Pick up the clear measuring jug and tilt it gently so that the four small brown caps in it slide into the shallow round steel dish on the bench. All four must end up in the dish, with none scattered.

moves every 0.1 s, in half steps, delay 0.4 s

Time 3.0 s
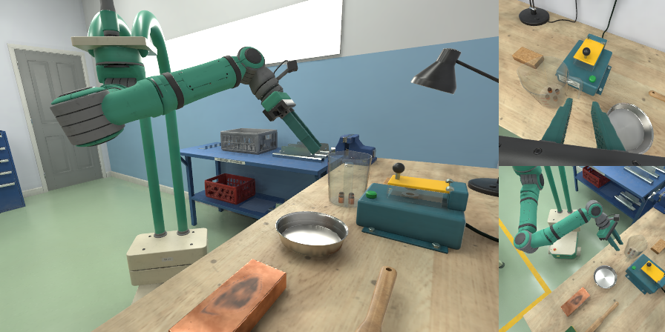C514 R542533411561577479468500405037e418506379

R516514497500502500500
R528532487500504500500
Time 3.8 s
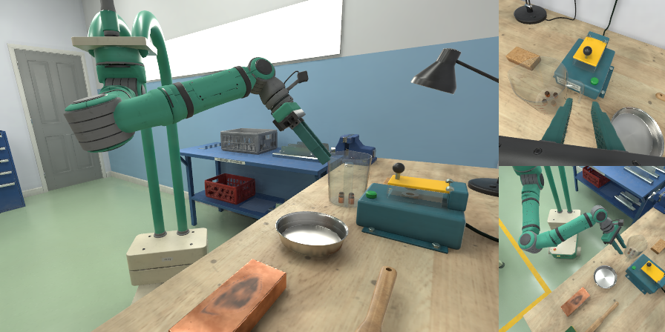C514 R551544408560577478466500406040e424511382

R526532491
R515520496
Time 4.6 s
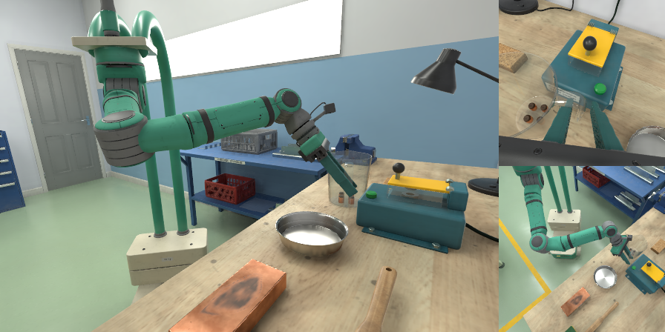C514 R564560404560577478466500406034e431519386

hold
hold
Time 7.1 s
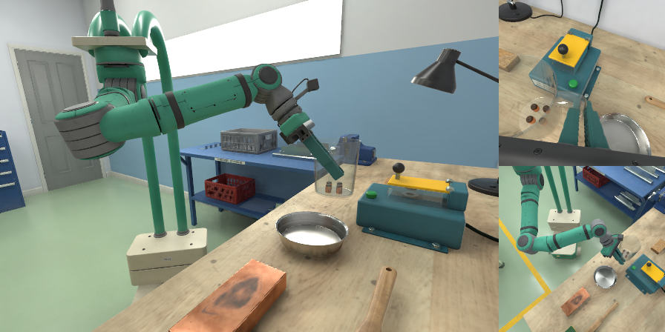C514 R548546388561576478466500406009e412513378

R435466422479500525500
R439466423479500528500
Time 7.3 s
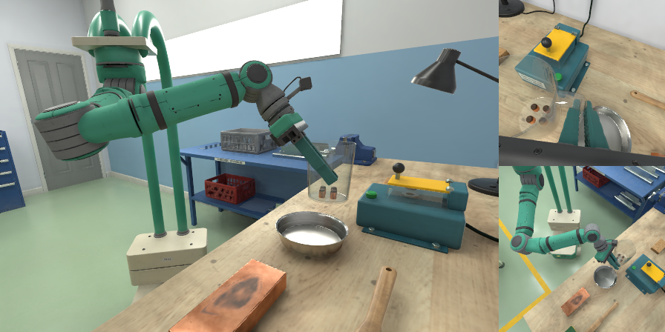C514 R541545379558578476467496406009e406510376

R443468428479502528500
R448470434479502528500
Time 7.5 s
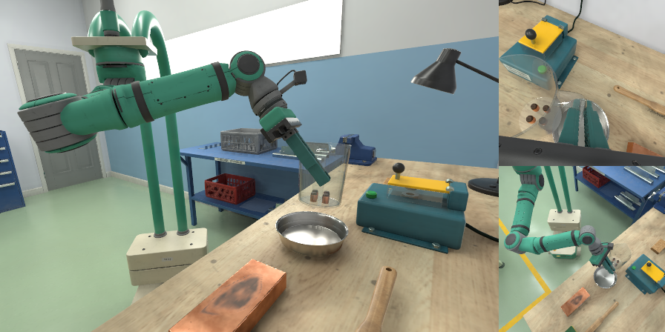C514 R534542370552580471467488406009e402503375

R453472440478500526500
R460476445478500526500
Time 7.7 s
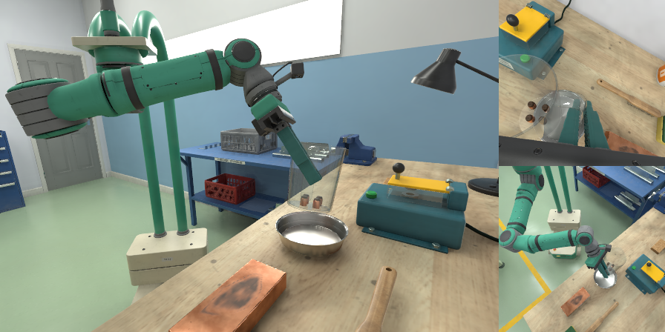C514 R527538361544582464469477408009e401496374

R467480454479502525500
R474482462481502524500
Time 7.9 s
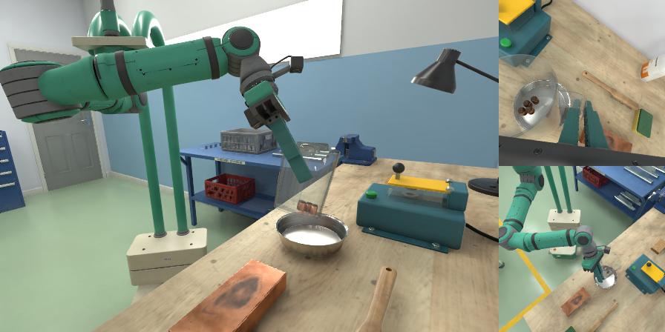C514 R521535354535583457472466410009e400489374

R481486474485500520500
R490490485490500513500
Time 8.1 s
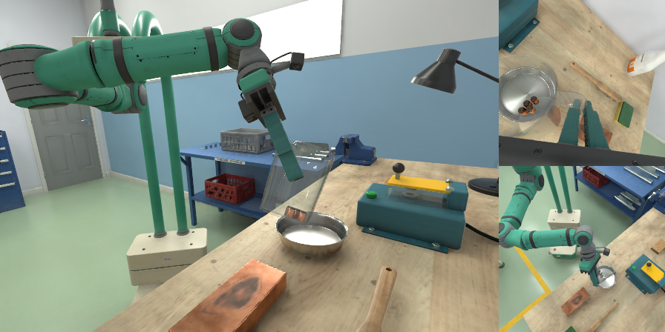C514 R516532347527582450476455414009e401483375

hold
hold
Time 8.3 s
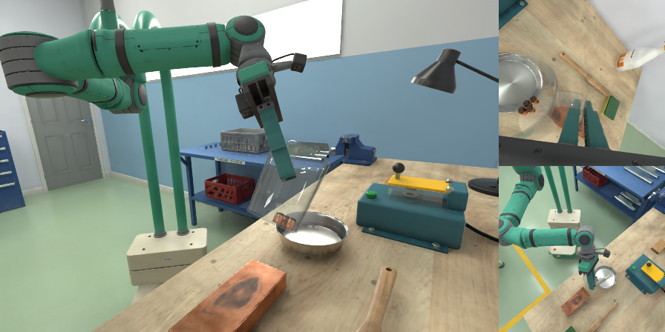C514 R512530342519580443480446418009e403479375

R500498500500500500500
hold
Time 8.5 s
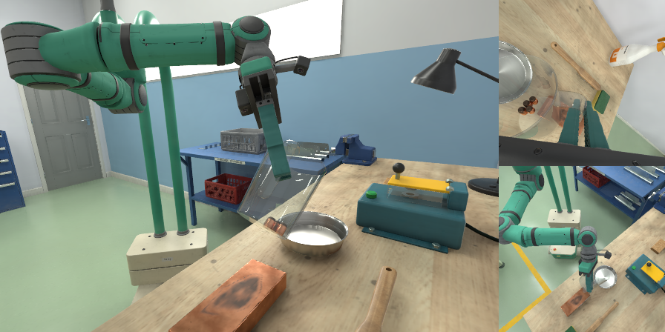C514 R511529340513578439485440421009e405477376

R498498501500500503500
R499498498497500505500
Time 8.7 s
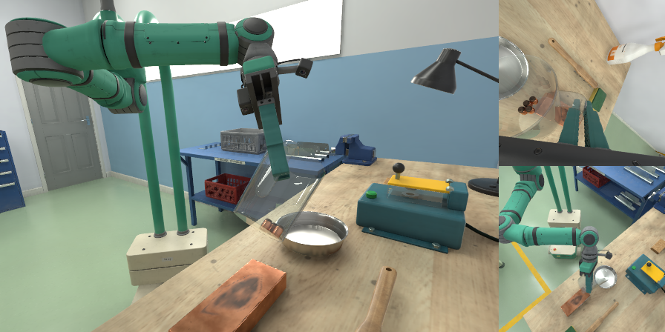C514 R510529339512577437485439422009e405477376

R500496497492500512500
R502494499487500519500
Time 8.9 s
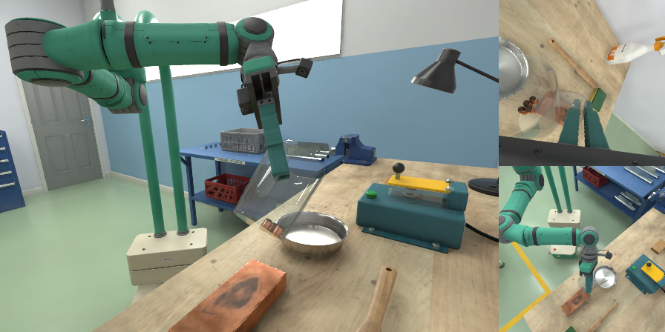C514 R511529339512577437485439422009e405477376

R503494500481500524500
R504496499478500526500
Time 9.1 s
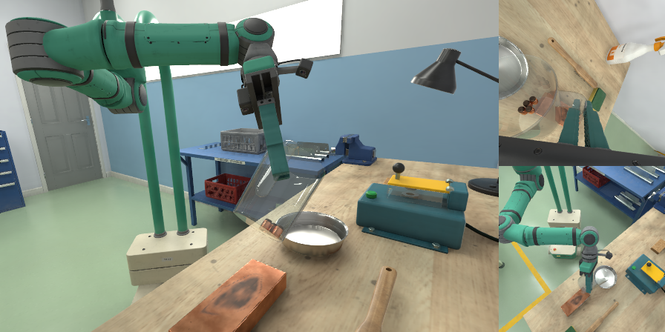C514 R510529339511577437486438423009e406476376

R510498502479500528500
R512502505479500528500
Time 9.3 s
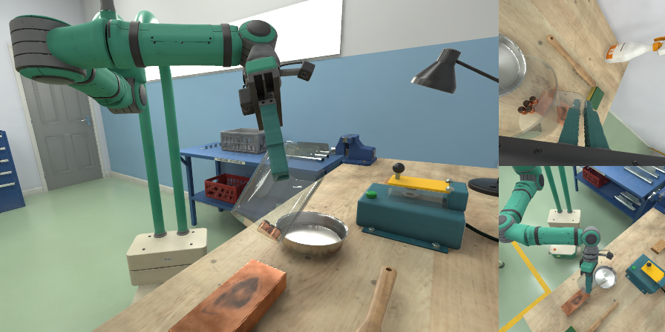C514 R510528339507574433490434425009e410474377

R515504508478500526500
R519508513476500528500
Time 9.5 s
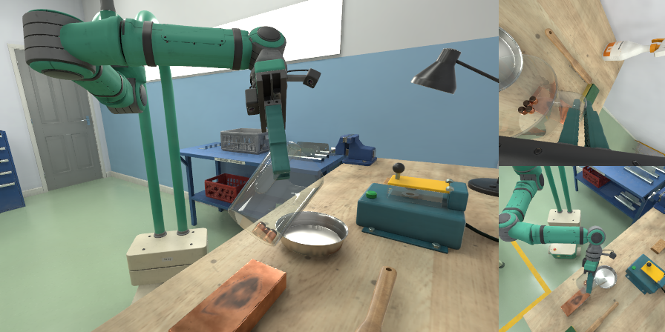C514 R511528338500569427496427431009e416472379

R523510518477502529500e579500536
R526504522479502528500e584490545
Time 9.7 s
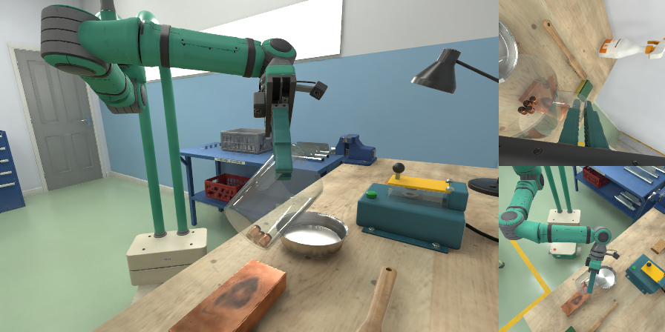C514 R512528339493562422504422438009e423471382

R528494524478500526500e577492545
R528488524479500525500
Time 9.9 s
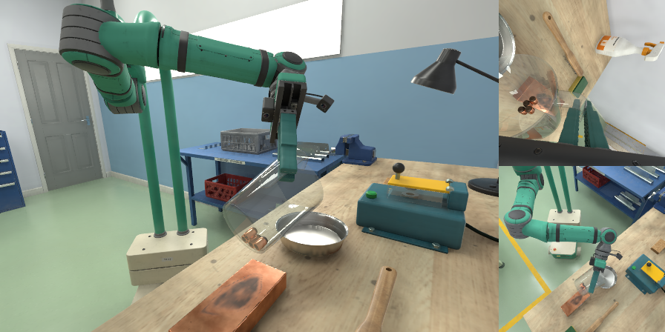C514 R514529340488554416513417445009e431471385

R526486522481500524500
R524486522484500521500
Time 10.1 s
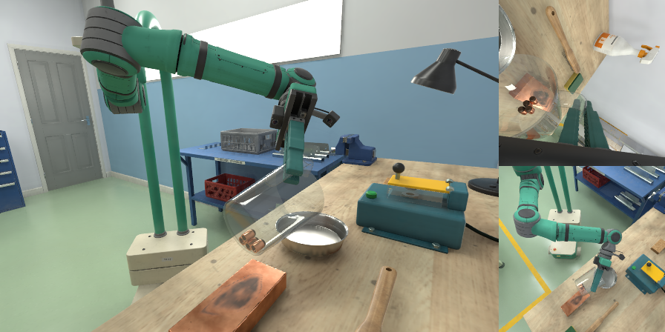C514 R516530342482544412522415452009e440470389

R521490519486500517500
R517492514489500515500
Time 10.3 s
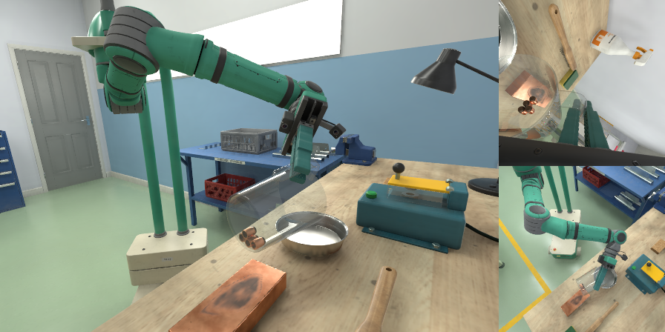C514 R519529344478534409530413460009e447470394

R516494513490500513500
R513496513490500513500
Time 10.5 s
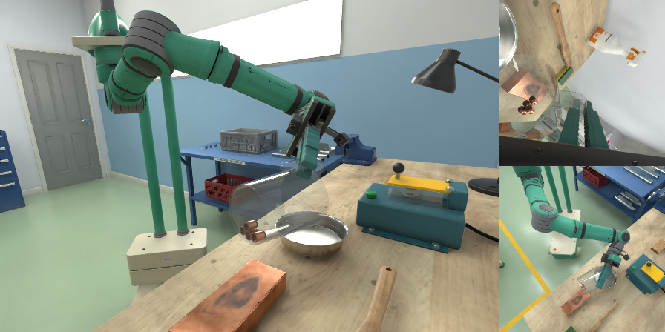C514 R522528347475526407538414466009e453471398

R514496514489498512500
R515496511490498513500
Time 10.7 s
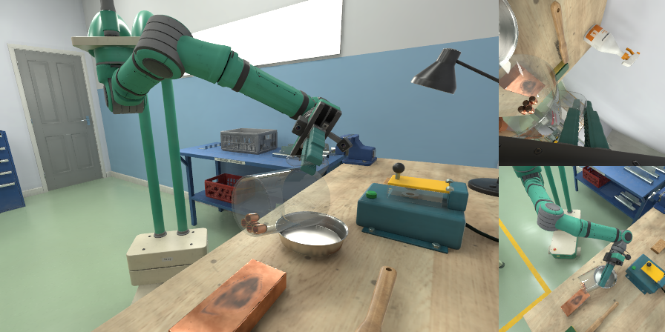C514 R524527349474520406542414470009e457473401

R516496513492500512500
R517498514492500512500
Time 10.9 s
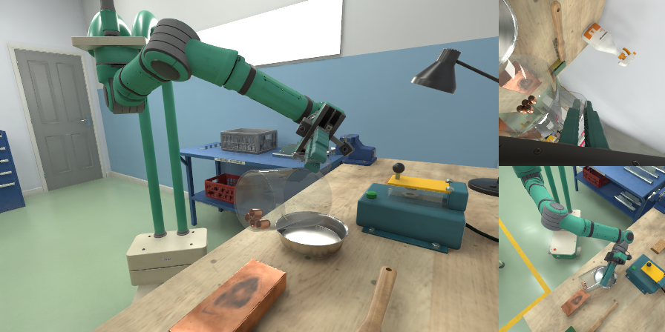C514 R526526350473515405546416473009e460474403

R514498514491500510500e527506527
R512496511492500509500e523502525
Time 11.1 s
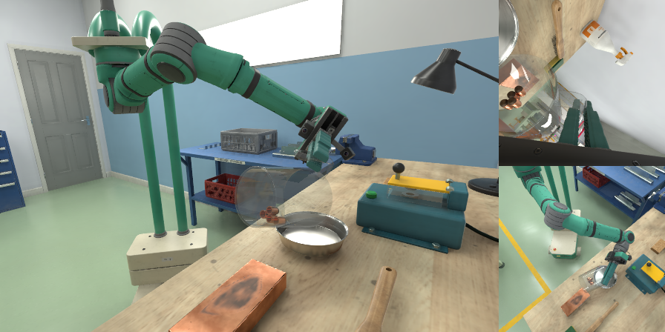C514 R527526351473510404550417477009e462475405

R510496509494500508500e519500520
R503498503
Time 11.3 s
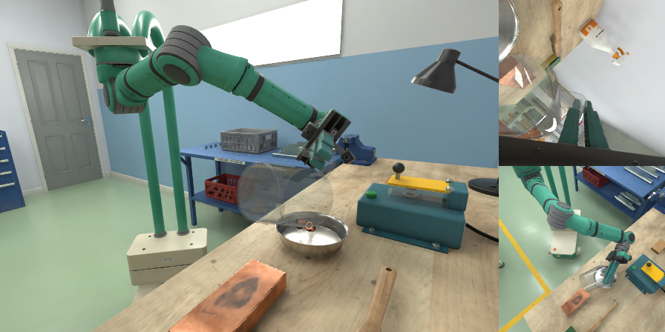C514 R529526352472506404554418480009e465476408

hold
hold
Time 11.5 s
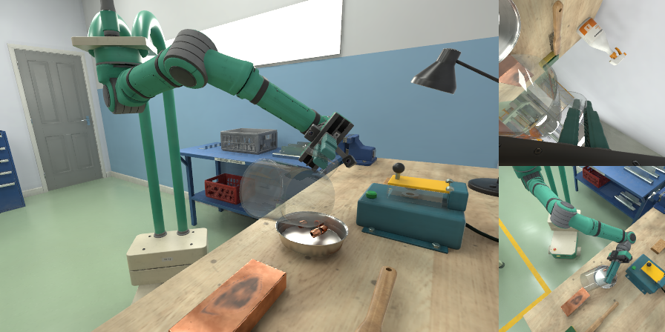C514 R531526354472501404557420483009e468476410

hold
hold
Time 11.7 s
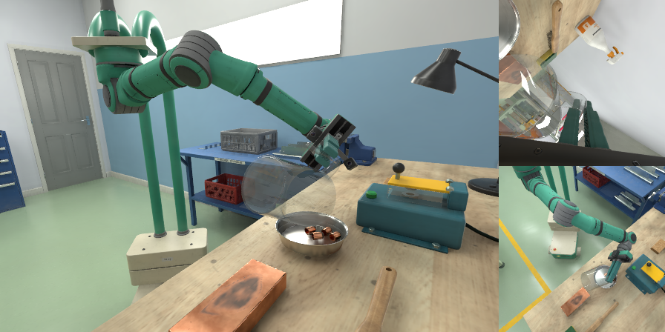C514 R532525355472498404559421484009e469477412

hold
hold
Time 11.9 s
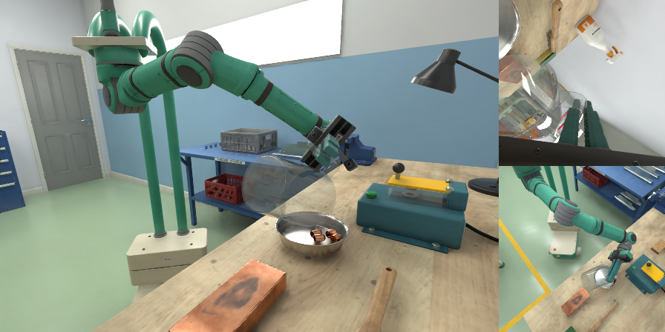C514 R531525355472499404559421484009e469476412

hold
hold
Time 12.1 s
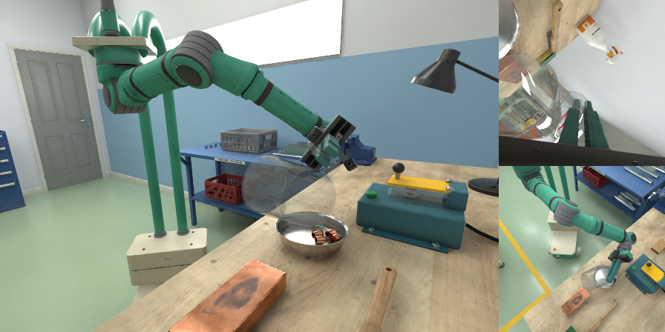C514 R531525355472499404559421484009e469476412

hold
hold
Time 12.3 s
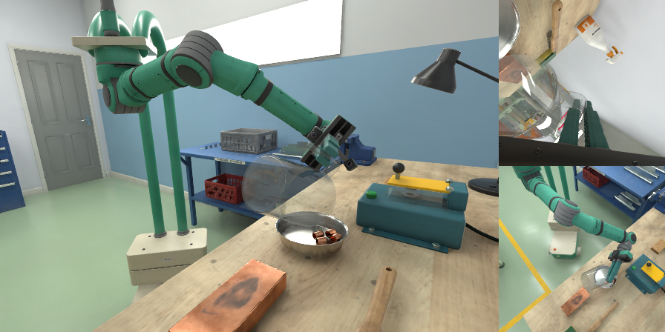C514 R531525355472499404559421484009e469476412

hold
R492502494505500496500
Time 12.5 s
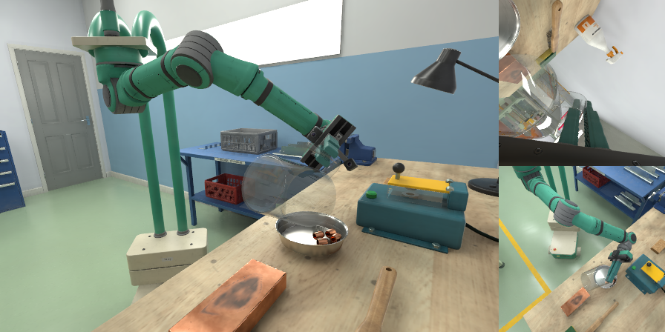C514 R531525355472499404559421484009e469476412

R483502486509500490500
R472502476516500482500
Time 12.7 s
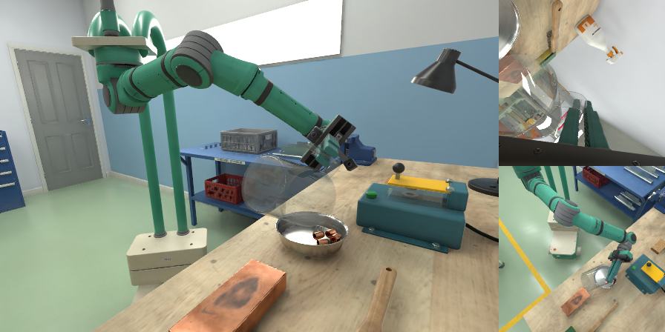C514 R531525355472499404559421484009e469476412

R466506471521500475500
R463508468524500472500
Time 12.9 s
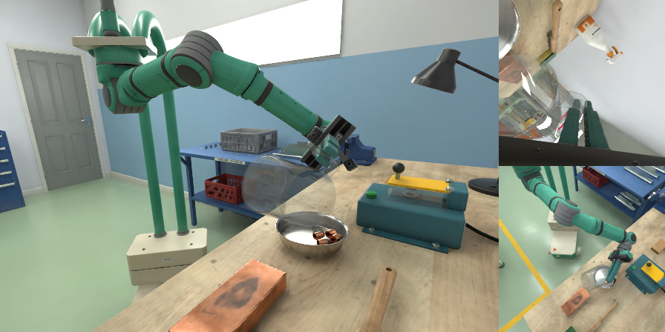C514 R531525355472499404559421484009e468476411

R464510470525500471500
R463516471525502471500
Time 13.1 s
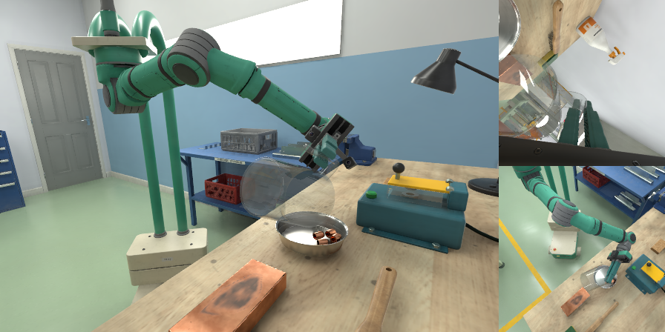C514 R529526353473505404554418480009e464473407

R465518474525500471500
R468510474524500472500
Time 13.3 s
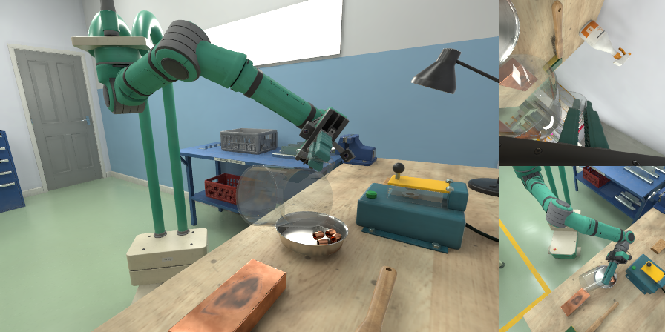C514 R525527349474516405545415473009e457470401

R468496474524500472500
R474490478525500471500
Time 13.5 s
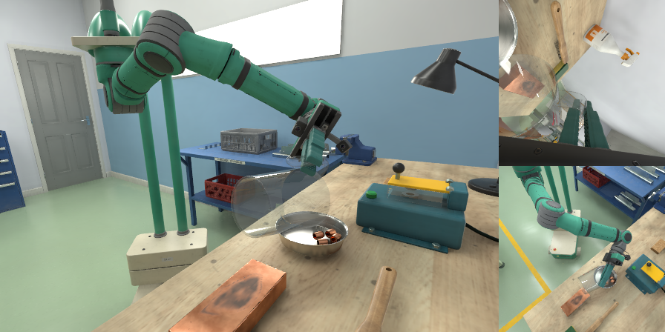C514 R521528346476528407536413465009e449468396

R476488481525500471500
R483490488525500471500
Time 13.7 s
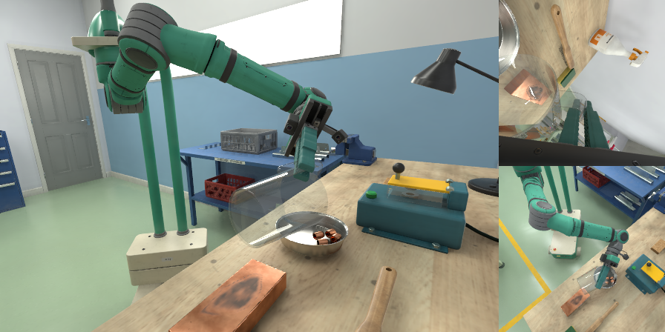C514 R518530344480539410526414457009e441466392

R486494493525500471500
R490498498525500471500
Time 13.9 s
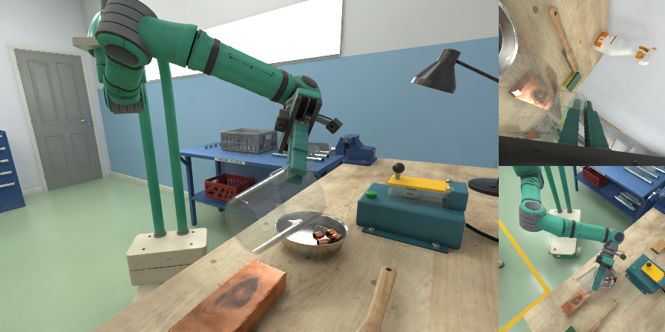C514 R515529341485549414517416449009e432463387

R494502502523500471500
R499506508523498471500
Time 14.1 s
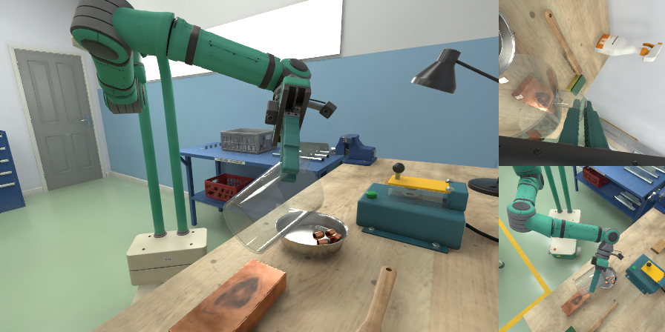C514 R512528339491559420507420441009e424462384

R505510512525498471500
R515512524525500471500
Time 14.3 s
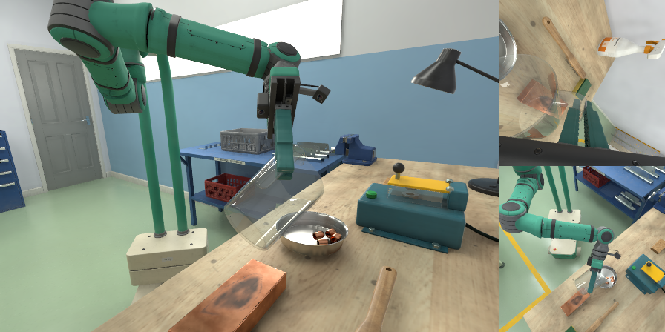C514 R511528338498567426498426433009e416463381

R525516536525500471500
R534520547525500471500
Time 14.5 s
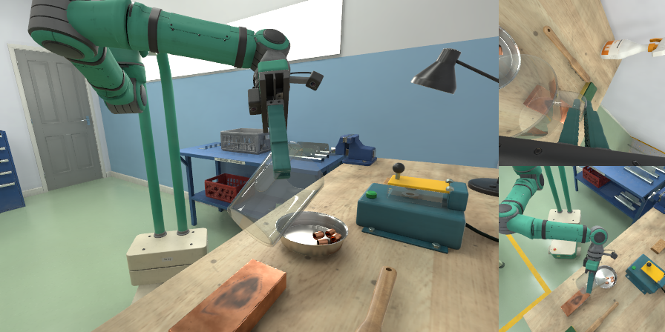C514 R511528339505573432490432427009e409465379

R540524555524500470500
R548528564524500470500
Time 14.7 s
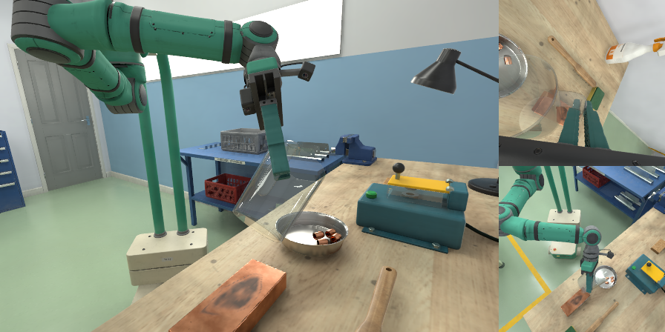C514 R511529341514578439484441421009e404468377

R553528570525498471500
R561530577525498471500
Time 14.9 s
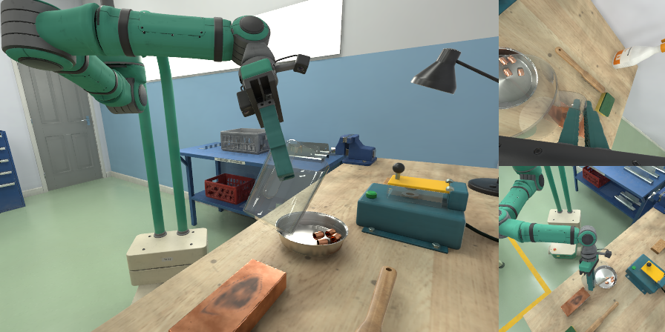C514 R514531345523582447477451416009e401472376

R565532581524500470500
R569534586523500471500
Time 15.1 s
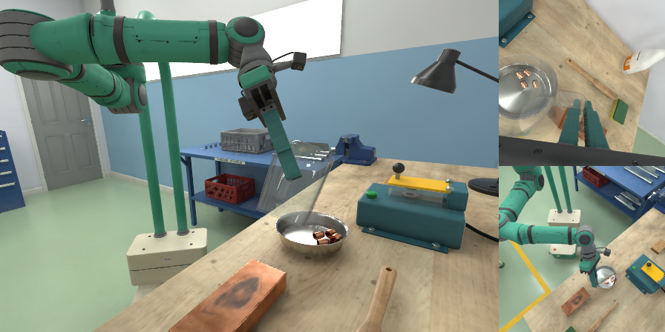C514 R519534352532583454472462412009e400478375

R570530587521498475500
R570524587516498482500
